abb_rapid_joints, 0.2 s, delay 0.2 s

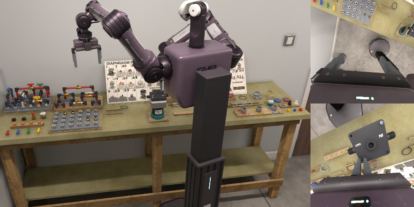R joints 117 5 -133 99 -47 21 -147, 457 -24 183, 0 0 -100, 52 85 0, 7. L joints 17 146 -11 107 -84 54 96, 314 467 497, 0 0 -100, 0 -100 0, 110. Torso joints 861. Base. Camera -1135 756 1064, 80 -36 -49, -41 -91 0
T_ROB_R: MoveAbsJ [117.4,5.0,-132.8,99.0,-46.8,21.1,-146.7], vmax, fine, tool0;
T_ROB_R: g_MoveTo 7.0;
T_ROB_L: MoveAbsJ [16.8,145.9,-11.2,107.3,-83.8,54.1,95.8], vmax, fine, tool0;
T_ROB_L: g_MoveTo 110.0;
Set_torso [860.8];
Set_base [0.0,0.0,0.0];

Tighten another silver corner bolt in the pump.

T_ROB_R: MoveAbsJ [110.4,10.0,-123.7,97.3,-57.9,16.2,-98.6], vmax, fine, tool0;
T_ROB_R: g_MoveTo 0.0;
T_ROB_L: MoveAbsJ [17.0,145.9,-11.2,107.3,-83.8,54.1,95.8], vmax, fine, tool0;
Set_base [-0.1,0.1,0.0];
